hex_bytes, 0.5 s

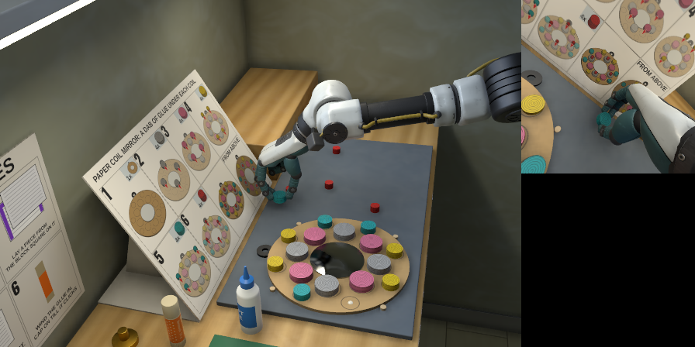R -6 644 957, 0 100 0, -98 0 20, 21, tips 15 29 125, 23 65 125, 6 64 125, -10 42 57, -22 42 52. Base. Camera 684, -4 53 85, 100 7 0

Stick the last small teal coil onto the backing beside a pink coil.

B2C6176EC7F87FB669EE4800800800800800800800800800800800800800800800800800800
